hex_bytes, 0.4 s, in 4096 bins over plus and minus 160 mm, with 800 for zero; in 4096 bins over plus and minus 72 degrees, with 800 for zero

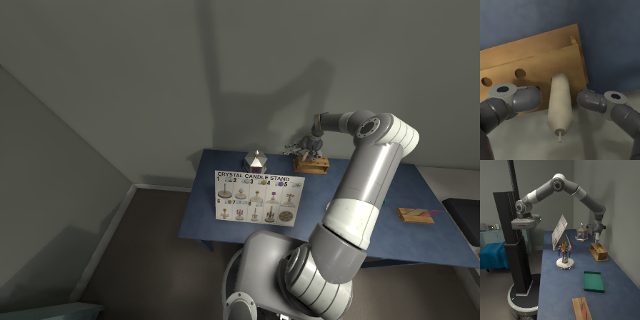R 407 800 618, 0 100 0, -92 0 39, 35, tips 0 -30 158, 30 122 159, 0 28 160, -30 125 157. Base. Camera 905, 0 80 60, 100 0 0

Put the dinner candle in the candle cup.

81B80381C800800800D768008457FF8007F380C80079D807800800800800800800
